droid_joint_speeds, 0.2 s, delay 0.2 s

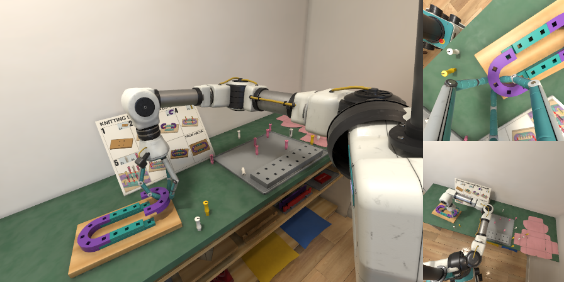R joints 102 29 -81 92 -89 100 -110, 557 -35 869, -1 -1 -100, 99 -11 -1, 27, tips 0 -19 198, 19 11 199, -16 10 198. Torso joints 208. Base. Camera 159 288 1271, 48 -76 -44, -87 -49 -11

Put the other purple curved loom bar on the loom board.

[0.00, 0.00, 0.00, 0.01, 0.00, 0.00, 0.00, 0.93, 0.000, 0.000, 0.000, 0.000, 0.000, 0.000, 0.000, 0.000, 0.000, 0.000, 0.000, 0.000, 0.00]
